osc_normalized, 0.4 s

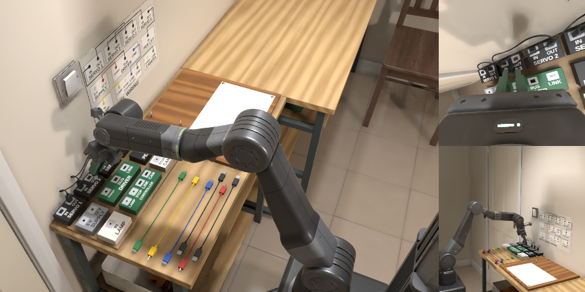R 739 10 98, 44 20 -88, -24 -91 -33, 14. Base. Camera 99 615 1045, 27 -63 -72, -91 -40 1

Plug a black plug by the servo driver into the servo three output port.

[0.089, -0.003, -0.042, -0.339, -0.202, 0.198, 1.00, 0.000, 0.000, 0.000]
